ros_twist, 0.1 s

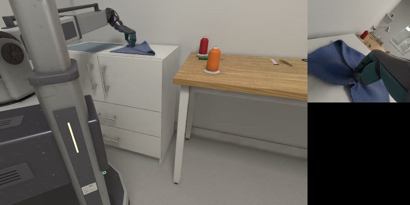R 558 -587 820, -10 -13 -99, -58 -80 17, 0, tips 17 39 122, 21 54 121, 6 51 124, -13 48 119, -27 50 106. Camera -556 -218 1013, 79 -37 -49, -43 -90 -1

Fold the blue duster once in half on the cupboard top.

twist: {linear: {x: 0.006, y: 0.011, z: -0.004}, angular: {x: 0.11, y: -0.09, z: 0.00}}
gripper: {position: 0.000}
thumb: {thumb_x: -0.026, thumb_y: -0.177, thumb_z: 0.091}
index: {index_x: 0.007, index_y: 0.138, index_z: 0.055}
middle: {middle_x: -0.006, middle_y: 0.126, middle_z: 0.033}
ring: {ring_x: -0.010, ring_y: 0.110, ring_z: 0.015}
little: {little_x: -0.011, little_y: 0.086, little_z: 0.010}
